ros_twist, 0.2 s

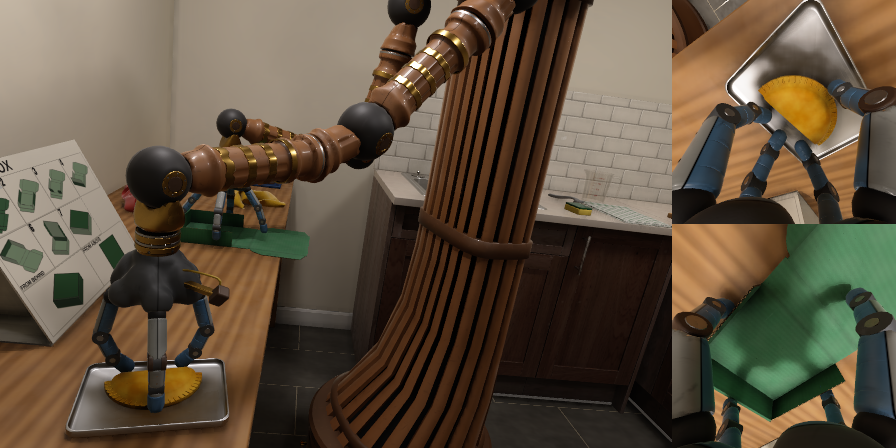R 589 -174 880, 2 -1 -100, 27 96 0, 178, tips 0 -99 180, 116 0 177, 1 98 180, -132 -1 169. L 748 493 870, 0 -4 -100, -5 100 -4, 79, tips 0 91 179, 37 0 179, 0 -8 177, -38 0 179. Camera 733 1163 1297, -33 -90 -28, -94 30 13

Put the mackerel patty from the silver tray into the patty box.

right_twist: {linear: {x: 0.000, y: 0.000, z: 0.000}, angular: {x: 0.00, y: 0.00, z: 0.00}}
right_gripper: {position: 0.163}
right_thumb: {thumb_x: 0.000, thumb_y: 0.000, thumb_z: 0.000}
right_index: {index_x: 0.000, index_y: 0.000, index_z: 0.000}
right_middle: {middle_x: 0.000, middle_y: 0.000, middle_z: 0.000}
right_ring: {ring_x: 0.000, ring_y: 0.000, ring_z: 0.000}
left_twist: {linear: {x: 0.000, y: 0.009, z: -0.011}, angular: {x: 0.00, y: 0.00, z: 0.00}}
left_gripper: {position: 0.080}
left_thumb: {thumb_x: 0.000, thumb_y: 0.006, thumb_z: 0.000}
left_index: {index_x: 0.000, index_y: 0.000, index_z: 0.000}
left_middle: {middle_x: 0.000, middle_y: 0.000, middle_z: 0.000}
left_ring: {ring_x: 0.000, ring_y: 0.000, ring_z: 0.000}
